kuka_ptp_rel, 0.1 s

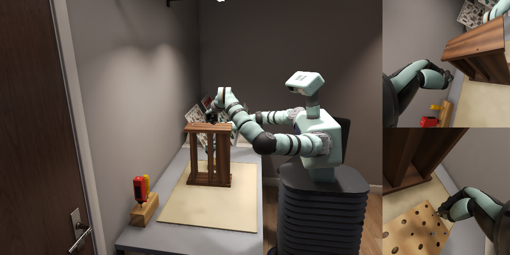R joints 66 57 -59 91 74 -66 56, 609 -209 91, 0 0 -100, 97 25 0, 0, tips 13 34 104, 20 41 105, 6 43 105. L joints 95 65 -45 91 123 -97 41, 548 163 407, 4 -3 -100, -77 64 -6, 0, tips 29 -54 86, 17 -35 53, 5 -33 53. Torso joints 231. Base. Camera 362 1445 821, 21 -93 -31, -98 -21 -4

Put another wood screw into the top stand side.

R: PTP_REL {A1 1.81, A2 0.79, A3 0.63, A4 0.86, A5 2.09, A6 -1.29, A7 -1.85}
